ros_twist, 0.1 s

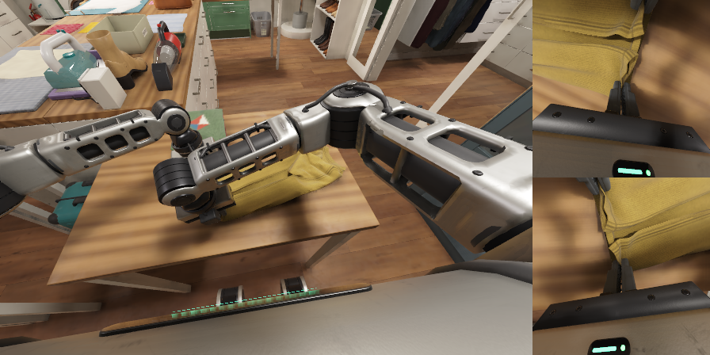R 320 83 834, 19 -10 -98, 21 -97 14, 4. L 433 109 831, -9 -16 -98, -22 96 -14, 4. Base. Head -8 55. Camera 111 -10 1267, 57 -8 -82, -14 -99 0

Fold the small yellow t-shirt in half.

right_twist: {linear: {x: -0.007, y: 0.021, z: 0.052}, angular: {x: 0.07, y: 0.02, z: 0.00}}
right_gripper: {position: 0.006}
left_twist: {linear: {x: -0.006, y: 0.020, z: 0.053}, angular: {x: 0.08, y: 0.03, z: -0.05}}
left_gripper: {position: 0.000}
cmd_vel: {linear: {x: 0.000, y: 0.000}, angular: {z: 0.00}}
head: {pan: 0.00, tilt: 0.00}
